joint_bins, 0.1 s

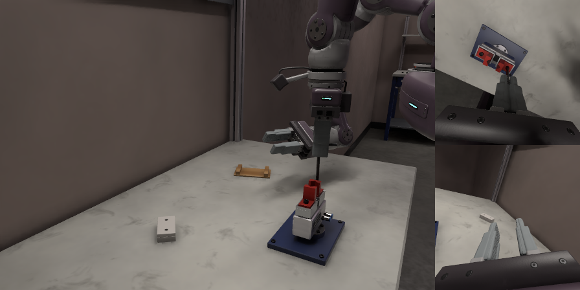R joints 24 66 47 87 -72 -99 130, 413 -116 136, 68 73 5, 61 -60 51, 32. L joints -34 17 31 119 -1 14 -138, 292 31 175, -1 1 -100, 12 -99 -1, 4. Torso joints 858. Base. Camera 269 702 378, 32 -90 -29, -94 -33 0

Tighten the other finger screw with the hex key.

128 128 128 128 128 128 128 86 128 128 128 128 129 128 104 0 128 128 128 128
